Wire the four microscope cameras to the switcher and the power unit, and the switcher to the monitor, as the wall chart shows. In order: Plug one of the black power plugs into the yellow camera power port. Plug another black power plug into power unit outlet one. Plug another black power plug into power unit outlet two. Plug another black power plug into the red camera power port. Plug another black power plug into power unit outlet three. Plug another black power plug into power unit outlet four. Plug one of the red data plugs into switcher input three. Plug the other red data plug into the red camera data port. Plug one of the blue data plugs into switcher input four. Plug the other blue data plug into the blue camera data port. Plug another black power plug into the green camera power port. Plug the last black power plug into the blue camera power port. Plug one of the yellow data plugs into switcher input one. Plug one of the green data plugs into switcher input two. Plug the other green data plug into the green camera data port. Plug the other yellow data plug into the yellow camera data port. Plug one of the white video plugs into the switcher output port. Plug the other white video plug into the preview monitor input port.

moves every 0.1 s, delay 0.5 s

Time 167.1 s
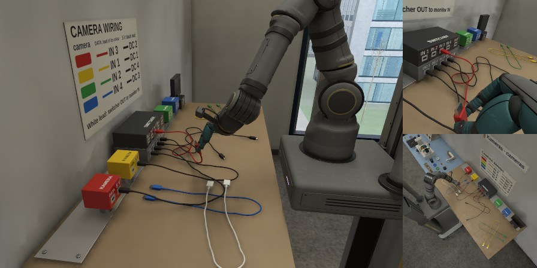C524 R500588426451587502505501600002t513529604i513549606m506537553e566490426

hold
hold
hold
hold
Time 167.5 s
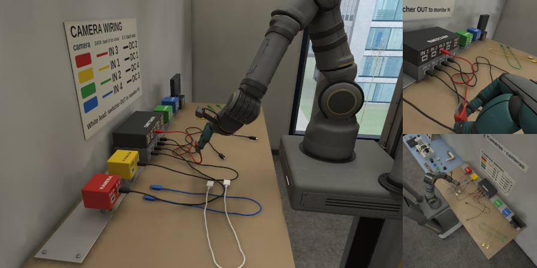C524 R500588426451587502505501600002t513529604i513549606m506537553e566490426

hold
hold
Rt502512496
hold
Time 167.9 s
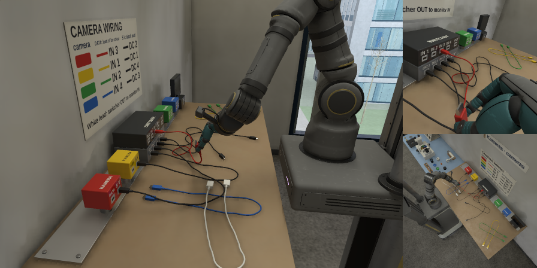C524 R500588426451587502505501600002t513529604i513549606m506537553e566490426

hold
hold
hold
hold
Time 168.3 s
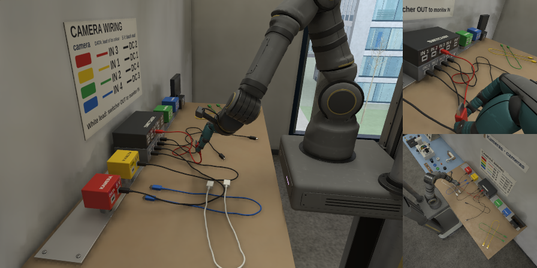C524 R500588426451587502505501600002t513529604i513549606m506537553e566490426

hold
hold
hold
hold
